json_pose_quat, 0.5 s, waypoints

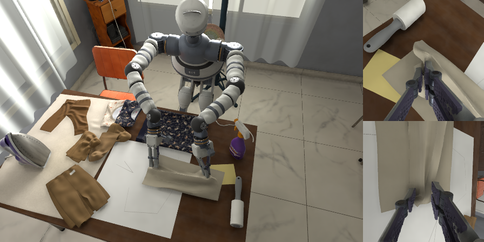R 668 -39 34, 61 15 -78, 79 -5 61, 31. L 683 219 85, 48 29 -83, 67 -73 13, 3. Camera 1167 271 1064, -59 -19 -78, -27 96 -3
{"right": {"position": [0.668, -0.039, 0.034], "rotation": [0.171, 0.667, 0.667, 0.285], "gripper": 0.031}, "left": {"position": [0.683, 0.219, 0.085], "rotation": [0.046, -0.885, -0.362, -0.290], "gripper": 0.003}}

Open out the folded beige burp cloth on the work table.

{"right": {"rotation": [0.171, 0.667, 0.667, 0.284]}, "left": {"position": [0.660, 0.173, 0.205], "rotation": [0.031, -0.889, -0.365, -0.276], "gripper": 0.000}}
